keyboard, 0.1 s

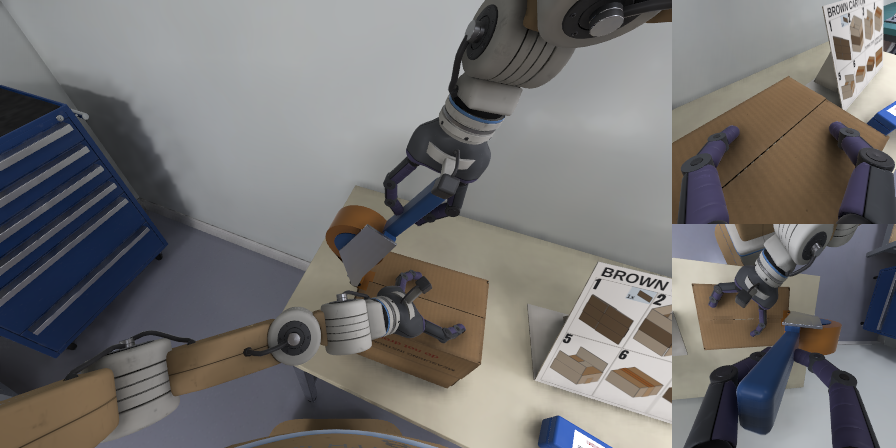R 110 327 296, -19 98 5, -91 -20 37, 16, tips 0 -16 147, 0 17 145. L 192 537 256, 76 51 40, 47 0 -88, 106, tips 0 61 146, 0 -61 147. Base. Head 0 50. Camera 737, 0 77 64, 100 0 0

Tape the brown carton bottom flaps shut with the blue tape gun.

R> d8 f1 s3 j1 x15 L> z2
